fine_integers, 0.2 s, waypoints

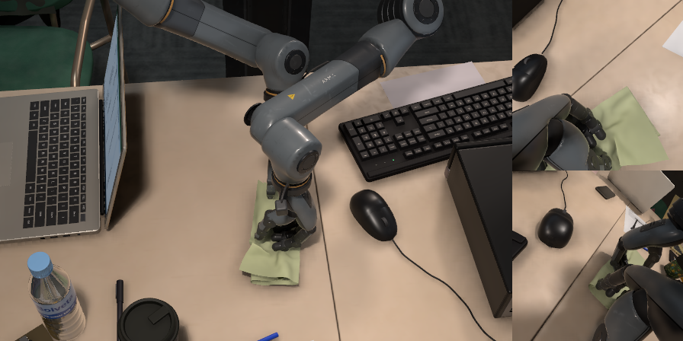R 462 19 26, -12 -6 -99, 99 4 -12, 96, tips 17 -13 122, 29 105 124, 6 107 124, -18 107 121. L 620 -16 26, 5 -60 -80, -3 -80 60, 20, tips 17 -29 123, 25 -66 125, 6 -64 124, -14 -65 121. Camera 1333 -57 1202, -59 1 -81, 2 100 0
46174,1927,2563,-21351,-22378,2016,9600,1701,-1264,12197,2898,10523,12375,560,10683,12394,-1796,10664,12111,61985,-1640,2614,24917,-209,708,1973,1696,-2869,12328,2520,-6567,12496,560,-6415,12447,-1422,-6528,12093

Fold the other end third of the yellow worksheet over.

46233,1883,2851,-21325,-22375,2043,9553,1694,-1270,12210,2906,10899,12249,560,10697,12494,-1770,10683,12119,61970,-1578,2054,24862,-119,664,2557,1704,-2849,12332,2505,-6691,12542,560,-7383,12714,-1444,-6581,12126
